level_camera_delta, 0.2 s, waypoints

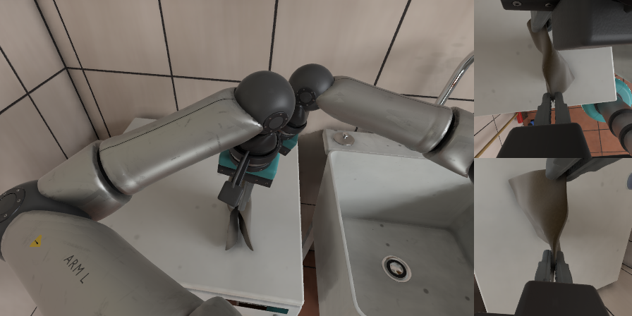R 25 397 391, -39 91 15, -88 -42 22, 6. L 7 379 283, -11 99 13, 96 14 -24, 5. Camera 553, 1 69 73, 100 -1 0

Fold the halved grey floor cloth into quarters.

R509482511502511502499 L499482516504511504501
